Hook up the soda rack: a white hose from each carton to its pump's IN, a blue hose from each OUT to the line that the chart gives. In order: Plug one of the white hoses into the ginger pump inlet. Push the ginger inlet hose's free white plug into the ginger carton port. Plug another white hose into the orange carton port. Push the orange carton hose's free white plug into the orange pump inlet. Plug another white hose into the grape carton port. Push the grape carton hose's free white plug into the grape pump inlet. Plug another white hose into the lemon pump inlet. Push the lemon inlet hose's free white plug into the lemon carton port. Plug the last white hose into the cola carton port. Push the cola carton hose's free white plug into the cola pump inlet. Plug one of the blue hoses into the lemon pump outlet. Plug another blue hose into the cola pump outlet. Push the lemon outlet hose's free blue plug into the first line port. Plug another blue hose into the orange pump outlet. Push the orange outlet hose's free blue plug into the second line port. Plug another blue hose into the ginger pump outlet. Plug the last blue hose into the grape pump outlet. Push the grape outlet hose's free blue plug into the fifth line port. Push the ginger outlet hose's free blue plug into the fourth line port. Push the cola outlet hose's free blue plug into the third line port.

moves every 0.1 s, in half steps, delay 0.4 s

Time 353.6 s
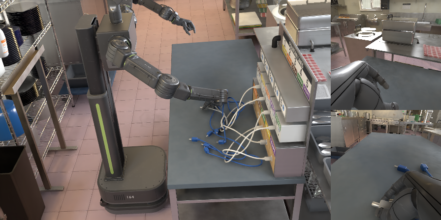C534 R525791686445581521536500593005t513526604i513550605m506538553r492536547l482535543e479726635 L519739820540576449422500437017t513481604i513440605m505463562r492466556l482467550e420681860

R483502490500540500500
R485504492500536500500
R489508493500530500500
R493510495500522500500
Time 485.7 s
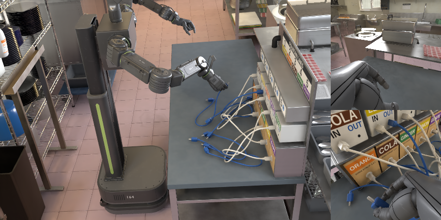C534 R553762687543571556552531420006t515525605i515549606m506538552r492537547l482535543e474711625 L519739820540576450422500437017t513481604i513440605m505463562r492466556l482467550e420681860

R494542537485458492500t506516495i502486494m500500501
R500544538485460490500t504518494i503485494e516514520
R506550538484462488500t502521493i502481492
R513554539484462486500t501523491i504479490
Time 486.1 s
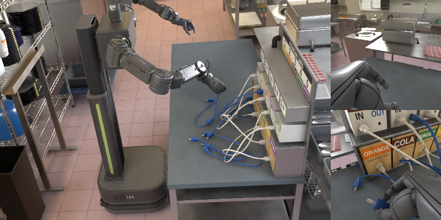C534 R551769693533575557569522431006t513525605i513549605m506538552r492537547l482535543e475713626 L519739820540576450422500437017t513481604i513440605m505463562r492466556l482467550e420681860

R515558539484464484500t501525490i504476488
R515562539484466486500t501528488i506474486
R512560535488472487500t501530486i506471484
R512558531491478489500e519530538
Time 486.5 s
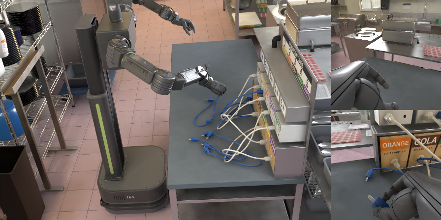C534 R551776699524579557584513447005t517525605i513549605m506538553r492537547l482535543e477715629 L519739820540576450422500437017t513481604i513440605m505463562r492466556l482467550e420681860

R509550523495486493500
R504542516t500529487
R501526508
Rt499522492i505478490
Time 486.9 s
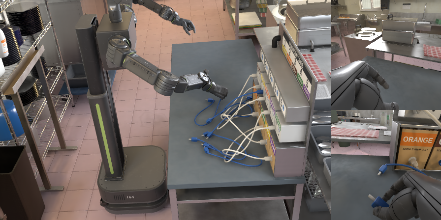C534 R554786705520581555593502462004t517526605i513549605m506538553r492537547l482535543e480720634 L519739820540576450422500437017t513481604i513440605m505463562r492466556l482467550e420681860

Rt499524490i505476488
Rt498515495i503485494m500500499
Rt499516494i503485493
Rt499519492i503482491
